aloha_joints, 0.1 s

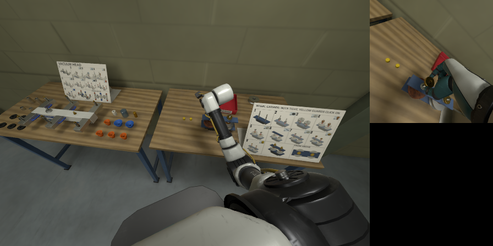R joints 19 21 105 3 -91 28, 503 -378 168, 0 0 -100, 88 -47 0, 15, tips 15 26 124, 15 67 125, 7 45 63, -10 43 56, -22 41 51. Torso joints 443. Base. Head -22 50. Camera 63 -34 692, 60 -24 -77, -37 -93 0
[0.335, 0.358, 1.840, 0.055, -1.593, 0.496, 0.15, 0.015, 0.026, 0.124, 0.015, 0.067, 0.125, 0.007, 0.045, 0.063, -0.010, 0.043, 0.056, -0.022, 0.041, 0.051, 0.443, 0.000, 0.000, 0.000, -0.384, 0.872]

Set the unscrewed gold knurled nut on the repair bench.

[0.390, 0.260, 1.806, -0.039, -1.624, 0.451, 0.00, 0.015, 0.035, 0.122, 0.016, 0.059, 0.124, 0.007, 0.045, 0.063, -0.010, 0.043, 0.056, -0.021, 0.041, 0.051, 0.443, 0.000, 0.000, 0.000, -0.384, 0.872]
